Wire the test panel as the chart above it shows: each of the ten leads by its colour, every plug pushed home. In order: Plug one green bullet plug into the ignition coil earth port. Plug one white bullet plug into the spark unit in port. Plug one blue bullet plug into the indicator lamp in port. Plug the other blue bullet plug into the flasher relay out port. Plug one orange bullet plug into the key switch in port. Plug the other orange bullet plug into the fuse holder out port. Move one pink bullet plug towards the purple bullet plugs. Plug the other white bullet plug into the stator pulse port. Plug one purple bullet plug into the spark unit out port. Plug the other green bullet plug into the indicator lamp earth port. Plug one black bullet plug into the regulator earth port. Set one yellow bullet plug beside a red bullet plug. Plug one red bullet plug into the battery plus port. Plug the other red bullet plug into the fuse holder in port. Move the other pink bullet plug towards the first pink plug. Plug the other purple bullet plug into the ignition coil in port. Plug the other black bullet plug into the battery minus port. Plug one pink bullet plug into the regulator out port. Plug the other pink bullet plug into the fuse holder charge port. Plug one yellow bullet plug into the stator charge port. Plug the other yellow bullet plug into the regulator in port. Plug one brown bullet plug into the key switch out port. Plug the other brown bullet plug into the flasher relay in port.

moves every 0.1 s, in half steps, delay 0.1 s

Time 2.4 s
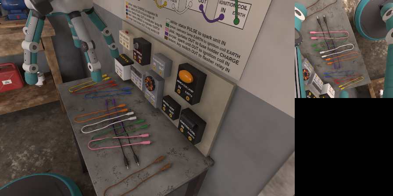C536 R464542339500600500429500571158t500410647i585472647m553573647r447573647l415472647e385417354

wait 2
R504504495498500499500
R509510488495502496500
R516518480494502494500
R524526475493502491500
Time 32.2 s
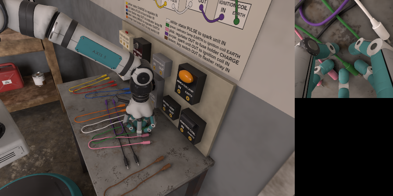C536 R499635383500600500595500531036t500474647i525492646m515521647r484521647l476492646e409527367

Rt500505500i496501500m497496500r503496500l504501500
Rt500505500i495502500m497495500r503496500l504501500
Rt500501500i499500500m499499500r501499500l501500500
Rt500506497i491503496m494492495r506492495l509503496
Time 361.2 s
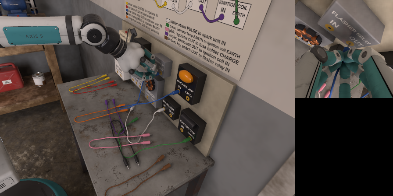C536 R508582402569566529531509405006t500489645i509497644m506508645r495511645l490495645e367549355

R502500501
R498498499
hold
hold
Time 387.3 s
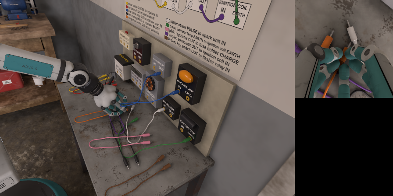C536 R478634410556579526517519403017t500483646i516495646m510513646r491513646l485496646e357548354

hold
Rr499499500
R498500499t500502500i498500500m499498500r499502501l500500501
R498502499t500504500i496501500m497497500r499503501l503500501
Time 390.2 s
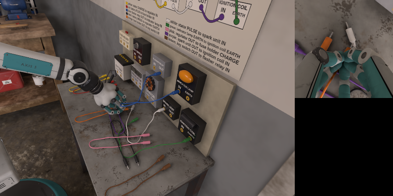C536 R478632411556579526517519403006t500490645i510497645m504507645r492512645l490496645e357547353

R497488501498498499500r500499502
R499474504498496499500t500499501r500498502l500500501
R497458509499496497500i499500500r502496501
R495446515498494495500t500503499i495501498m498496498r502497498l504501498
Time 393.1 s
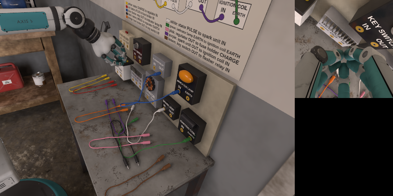C536 R476589437561573531536509407011t500487646i513496647m508511646r492511646l487496646e357548356

R500540458502508505500t500499500i501499500m501501500r499501500l498499500
R502542458502508505500t500496500i505498500m503504500r497504500l495498500
R503542456502510505500t500493500i507498500m504506500r496506500l493498500
R505542457503510503500t500490500i510497500m506508500r494508500l491497500
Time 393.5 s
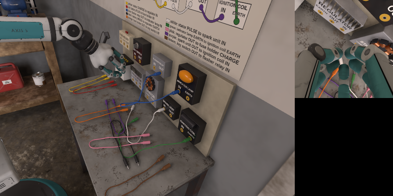C536 R475598428560575528530512405018t500483647i516495647m510514646r490514646l484495646e353547353

R507542458503508503500t500489500i511497500m507509500r493509500l489497500
R505542457502508505500t500492500i509497500r495507500l491497500
R502542458502508505500
R500544464503508503500t500498500
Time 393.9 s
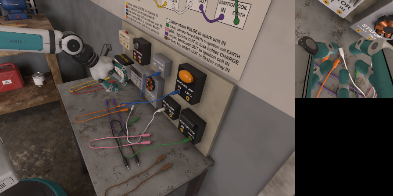C536 R476608419560576526523515404041t500471646i527491646m517523646r483523646l473491646e352547352

R501548473503510503500
R501548479502508505500
R500544483502506505500
R500534487501506503500
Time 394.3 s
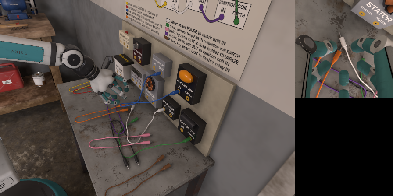C536 R476618412559577524516518403045t500469646i530490646m518524646r482525646l470491646e352547351

R501524492
R501510496500502500500
hold
hold
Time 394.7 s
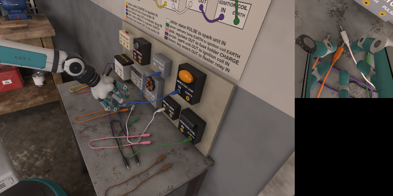C536 R477624411558578523513519403045t500469646i530490646m518524646r482525646l470490646e353547352

Rt500501500i499500500r501499500l501500500
R501502498t500505500i496501500m498497500r503496500l504501500
R503508499i493502500m496494500r505494500l508502500
R503510499t500505500m495493500r502496500l506502500
R502508501t500505500m497497500r503496500
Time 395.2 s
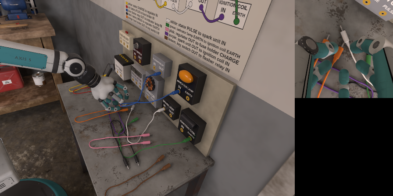C536 R477625411558578523513519403038t500473646i527491646m516522646r485522646l474491646e353547352

R500508500502502501500t500505500i496501500m498497500r502497500l504501500
R502510501t500502499i496501499m498497499r503496499l504501499
R503512499t500505497i491503496m495493496r505493496l509503496
R503512499t500501500i499501500m500500501r500500501l501501500
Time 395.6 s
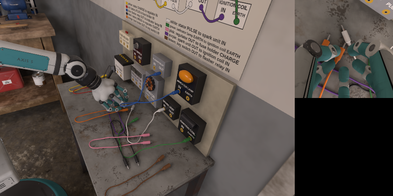C536 R477627411558578523512519403027t500478646i521493646m513517646r487517646l479493646e354547353

R503510499t500502500i499501500m499499500r501499500l501501500
R502508501t500503499i496501498m497497498r503496498l504501498
R502508501t500498501i502499502m501502501r499502501l498499502
R503510499t500498502i503499502l497499502
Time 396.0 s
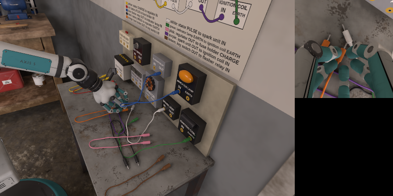C536 R478630411558578523512519403020t500481645i517495645m510514645r490514645l483495645e356547353

R503510499r497504502
R500508500m501501501
R498508499
R498506499
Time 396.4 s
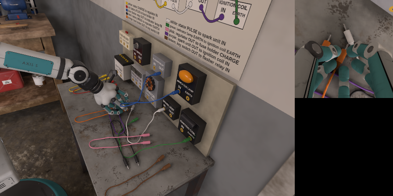C536 R479632411558578523512519403026t500479647i520494646m512517646r488517647l480494647e357548354

R499506497
R499506497
R501506498
R501506498
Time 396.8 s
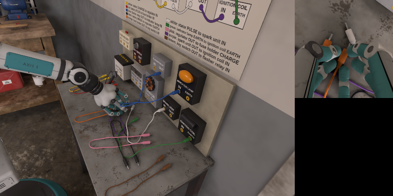C536 R478633411558578523512519403026t500479647i520494647m512517647r488517646l481493646e357548354

R501506498
R502508501r498501501l498501501
R502508501l497501501
R503508499
Rr496501502l496501502
Rl495501502
Rr495502502
Rl494502502
Rt500505499i497501500m498497500r499498501l500502501
R503510499t500506499i495501500m497496500r501497501l502502501
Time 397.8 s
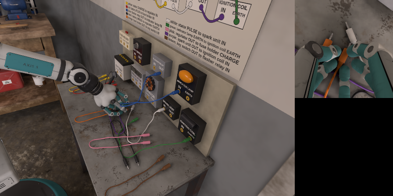C536 R478634411558578523512519403025t500479647i520494647m512517647r490516646l482493646e358548354

Rt500506500m497496500l503502501
R503510499t500504500i495502500m497495500r501496501l503503501
Rt500504500i495502500m497495500r500496501l503503501
Rt500501499i499501499m499499499r498499500l499502500
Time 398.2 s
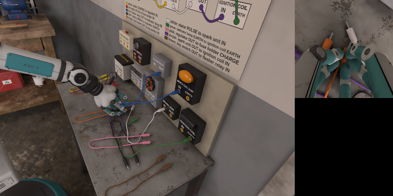C536 R478634411558578523512519403014t500486647i515495647m509513647r494513646l487493646e358548354

Rt500505498i494502497m496495497r501495498l504504498
Rt500507497i492503496m494493495r503492496l507505496
Rt500507497i492502496m494493495l507505496
hold
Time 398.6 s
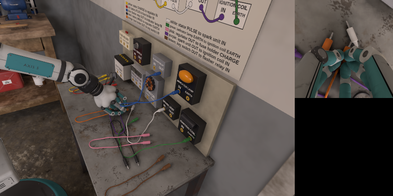C536 R478635411558578523512519403008t500489646i511496645m508509646r495511646l489494646e358548354

hold
Rt500507496i492503495m493492494r504490494l509505494
R503502499t500508496i491503495l509506494
R503500499m493492494l510506494
Rt500499501i503499502m501502501r497500501l497502501
R501498498t500502499i498501499m498498499r500496499l502503499
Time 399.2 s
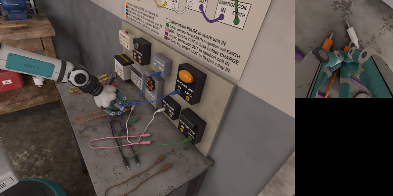C536 R478635411558578523512519403006t500490646i510497645m507508645r495511645l490494645e358548354

R501498498t500506497i493502496m495494496r503492496l507504496
Rt500509495i489504493m492490493r506489493l511506493
hold
Rt500499501i501500502m500501501r498498501l500502501
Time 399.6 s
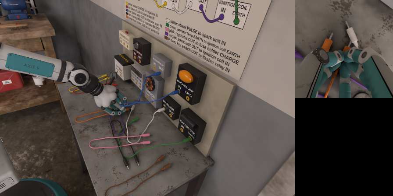C536 R478635411558578523512519403006t500490646i509497645m507508645r495511646l489495646e358548354

Rm500501501l500503501
Rt500499500
Rr498496500l501504500
hold
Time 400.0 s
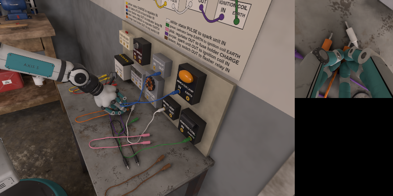C536 R479634411558578523512519403009t500488647i512496647m508510647r494511647l488494647e358548354

R500500500l502505499
R500498500r498495499l502505499
hold
R501496498r498494498
Rl503506498
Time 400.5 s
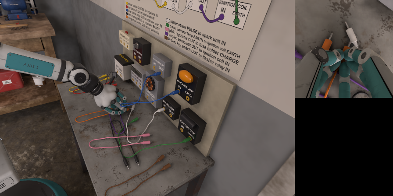C536 R479634411558578523512519403010t500487647i511496647m508510647r493512648l488495648e358548354

R501496498r499493497
R500494500l504506497
R500492500
R498490499r499492496l505507496
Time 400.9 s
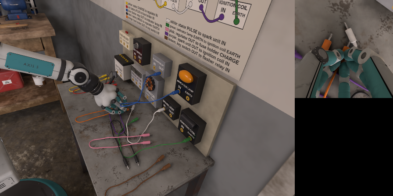C536 R479633411558578523512519403010t500487647i511496647m507510647r493511648l487495648e357548354

R499488497
R498486499l505507496
R497484501r499491497l505507496
R497484503r500491496
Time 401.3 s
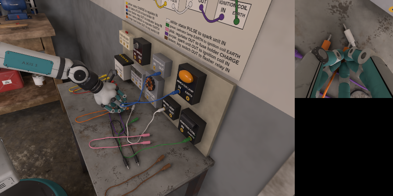C536 R478631411558578523512519403010t500488647i511496647m507510647r493511647l488495648e357547354

R499486504
Rr500490496l506508496
Rl506508496
R499498497l506508495
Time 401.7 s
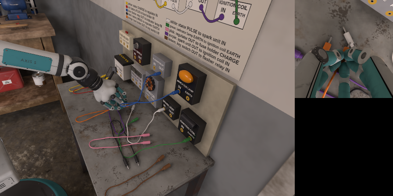C536 R478629412558578523512519403009t500488647i511496647m507510647r493511647l488495647e356547354

Rr500490496
Rl507509495
R498490499r500489496
R497480503499498497500r500489495l507509495
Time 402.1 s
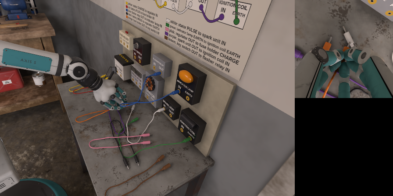C536 R478629412558578523512519403009t500488647i511496647m507510647r493511647l488495647e356547353

R493466508498496495500
R491458512498496495500
R493456519499496496500r499488494l507510494
R496458524499494496500
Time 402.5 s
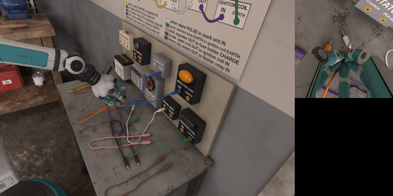C536 R477622414560577523515518403009t500488647i511496647m508510647r494510647l488495647e353547352

R494460523497494497500
R494460523498496495500l507510494
R494462523499496496500l508510494
R496460524499494496500r499488495l508511494
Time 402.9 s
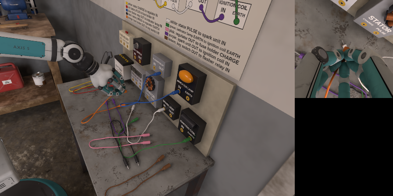C536 R476613420562575524519515403009t500488647i511496647m508510647r494510646l489495647e352547352

R494460523499494496500r499487495
R496458522499496496500
R496458522498496495500
R498460525498494495500
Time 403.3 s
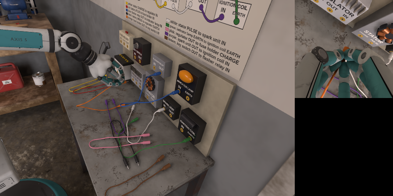C536 R475605425563573526523514404009t500488647i511496647m508510647r493510647l489495647e352547352

R498460525499494496500l508512494
R498462525499494496500
R498460525498496495500r499486494l509512493
R498460525498496495500
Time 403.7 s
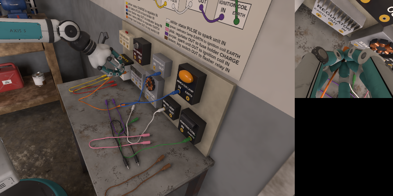C536 R474596431565571528528512405009t500488647i511496647m508510647r493510647l489496647e352547353

R499460527499494496500
R501464526499494496500
R511474523
R518484521l509513493
